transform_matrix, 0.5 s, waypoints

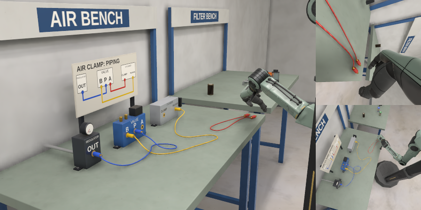R 469 53 66, 28 -62 -73, 93 36 5, 47, tips 20 11 148, 19 102 150, 8 52 89, -13 48 79. Base. Camera -975 743 500, 96 -13 -26, -14 -99 -2
matrix: -0.232 0.931 0.281 0.469 0.698 0.361 -0.618 0.053 -0.677 0.053 -0.734 0.066; gripper: 0.047; thumb: 0.020 0.011 0.148; index: 0.019 0.102 0.150; middle: 0.008 0.052 0.089; ring: -0.013 0.048 0.079
base: 0.000 0.000 0.000

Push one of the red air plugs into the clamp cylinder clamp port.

matrix: -0.195 0.934 0.300 0.457 0.556 0.357 -0.750 0.063 -0.808 0.020 -0.589 0.037; thumb: 0.020 0.010 0.148; middle: 0.008 0.053 0.089
